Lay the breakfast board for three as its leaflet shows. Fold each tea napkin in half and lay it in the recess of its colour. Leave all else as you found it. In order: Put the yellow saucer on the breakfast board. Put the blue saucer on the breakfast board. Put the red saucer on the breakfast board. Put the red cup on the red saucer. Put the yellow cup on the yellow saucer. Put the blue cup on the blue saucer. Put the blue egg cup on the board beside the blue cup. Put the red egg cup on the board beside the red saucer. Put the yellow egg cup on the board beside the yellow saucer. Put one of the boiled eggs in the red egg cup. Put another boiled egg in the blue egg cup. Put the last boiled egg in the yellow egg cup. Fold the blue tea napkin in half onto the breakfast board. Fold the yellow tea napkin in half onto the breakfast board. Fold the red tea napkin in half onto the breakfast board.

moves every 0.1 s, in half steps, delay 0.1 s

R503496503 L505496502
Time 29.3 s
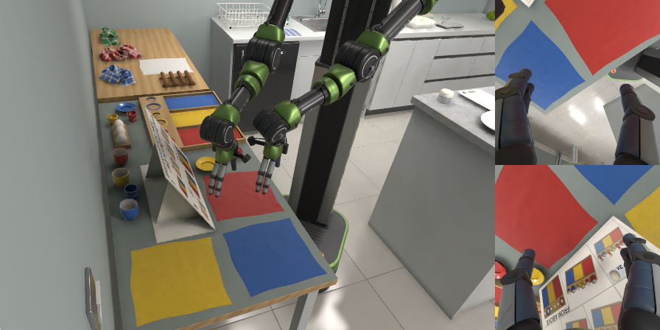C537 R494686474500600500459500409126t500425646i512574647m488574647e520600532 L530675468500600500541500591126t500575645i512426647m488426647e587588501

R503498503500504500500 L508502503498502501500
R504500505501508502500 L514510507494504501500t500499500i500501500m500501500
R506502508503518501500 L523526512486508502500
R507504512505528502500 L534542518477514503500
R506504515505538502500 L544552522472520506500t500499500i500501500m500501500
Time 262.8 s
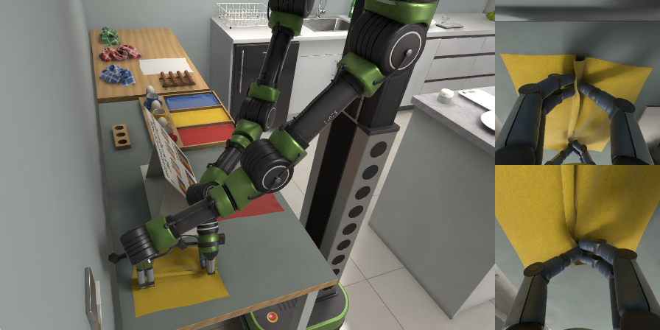C537 R485719409500600500473500596000t500497640i512511643m488509643e518637500 L443718398500600500474500597005t500511643i512488644m488490644e519624412

Rt500495504i500503502 Lt500500501i500499501m500499501
Lt500498500i500500501m500500501
Rt500502499i500499500m500498500 Lt500493497i500505499m500505499
Rt500504499i500497500m500497500 Lt500488494i500509497m500509497
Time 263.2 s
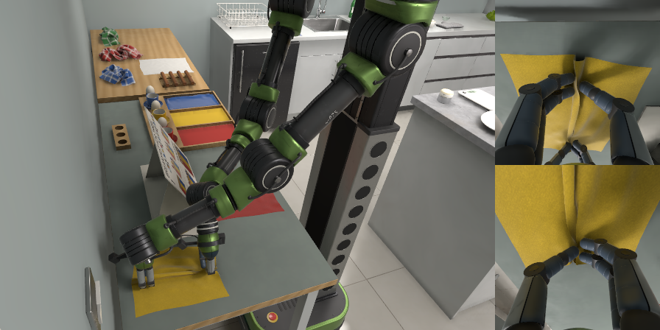C537 R486718409500600500473500596000t500494643i512512644m488509644e518637500 L443718398500600500474500597005t500511643i512488645m488490645e519624412

Rt500509496i500493498m500492498 Lt500483491i500514494m500514494
Rt500510495i500491497m500490497 Lt500487494
Lt500489495i500509496m500512495
Rt500511494i500490496m500487495 Lt500487494i500511496m500514495
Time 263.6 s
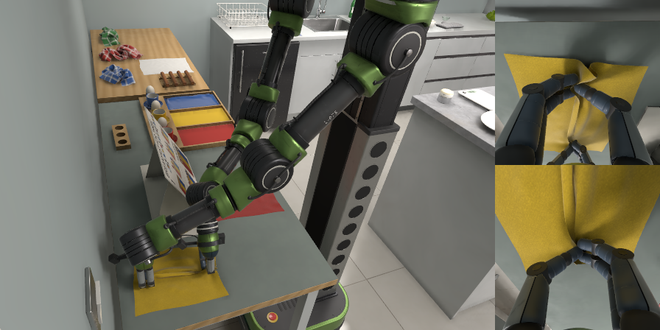C537 R485718409500600500473500596000t500499640i512508643m488508644e518637500 L443719397500600500474500597000t500504641i512492643m488492644e519624412

Rt500512493i500490496m500486494 Lt500487493i500512495m500514494
Rt500513493i500490496m500485494 Lm500515494
Lt500486492i500513494
hold
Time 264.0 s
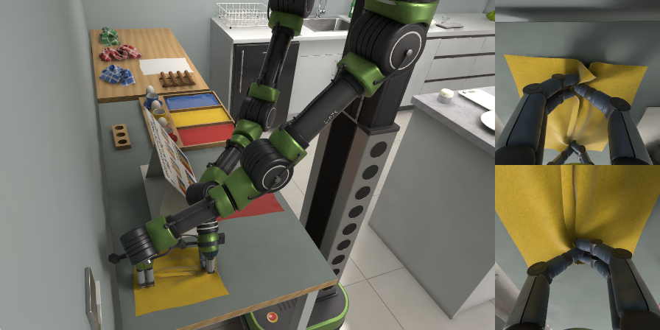C537 R485718409500600500473500596000t500501640i512506643m488508645e518637500 L443719397500600500474500597000t500504641i512493644m488492644e519624412

Ri500490496m500484493
Rt500513493
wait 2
R503502501t500513492i500489495 L503498503
R501498502m500483493 L503494503
R502490504 L503486501m500515493
R502480504 L503476501
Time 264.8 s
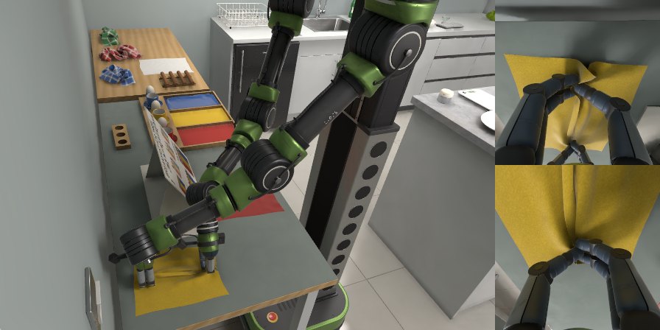C537 R485718409501600500473500596000t500501641i512506643m488507645e518637500 L444718398500600500474500597000t500504641i512493644m488492645e519624412

R502468504t500514492m500484492 L503468501m500515493
R502462506500498500500 L503462503500498500500
R501454506i500488495 L503456503
R500452511500496500500 L504454505500496500500
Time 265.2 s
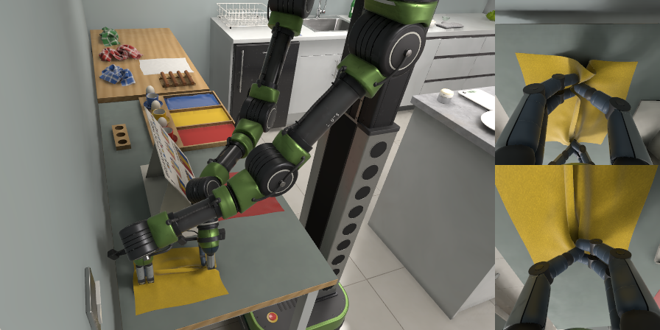C537 R486713409501600500472500596000t500501641i512506644m488504644e519638501 L444713397500600500474500596000t500504641i512493644m488492644e522627414

R499460509m500486493 L504462505
hold
hold
Rt500514491 L501496502
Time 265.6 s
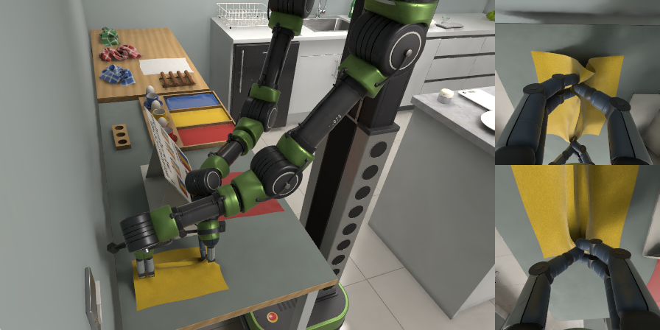C537 R485708410500600500471500596000t500501641i512506644m488503644e519639503 L444708398500600500472500596000t500504641i512493644m488492644e526630415

hold
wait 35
Rt500513492m500487493
Rt500500499i500499499m500499498
Rt500478504i500517502m500519502
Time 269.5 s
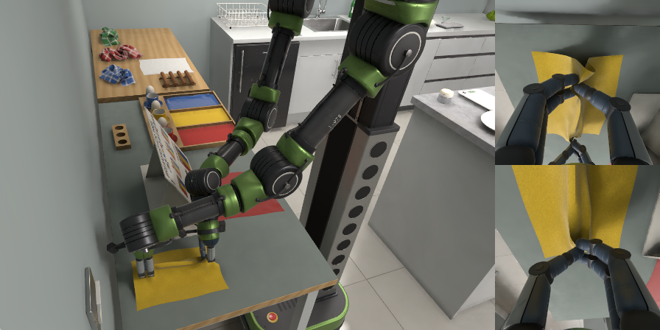C537 R485708410501600500471500596000t500500641i512506644m488504645e519639503 L444708398500600500472500596000t500504641i512493644m488492644e526630415

Rt500465505i500529503m500526502
Rt500468504
Rt500479501i500517501m500519501
Rm500511500
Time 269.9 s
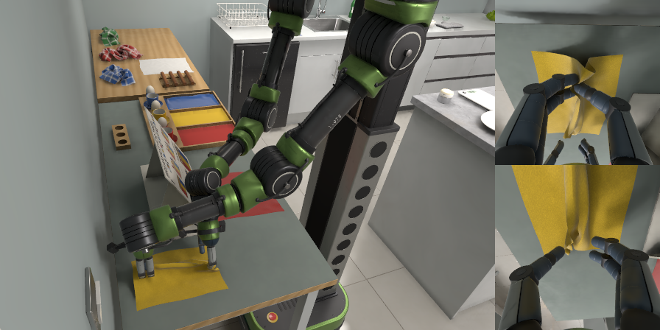C537 R485708410501600500471500596047t500467646i512533647m488529647e519639503 L444708398500600500472500596000t500504641i512493644m488492644e526630415

hold
hold
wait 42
R503502501
R502508499t500501500i500499500m500499500 L503498503
